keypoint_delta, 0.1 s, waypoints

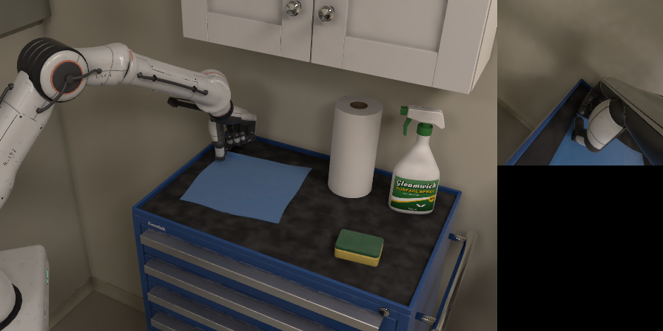R -62 833 1380, 0 100 0, 34 0 94, 0, tips 24 51 155, 26 79 157, 9 61 106, -14 57 94, -31 56 85. Camera 1791, 0 53 85, 100 0 0

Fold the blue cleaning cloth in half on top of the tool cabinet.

R500503499500500501500500501t502517491i503484491m500499495r500500496l501501496
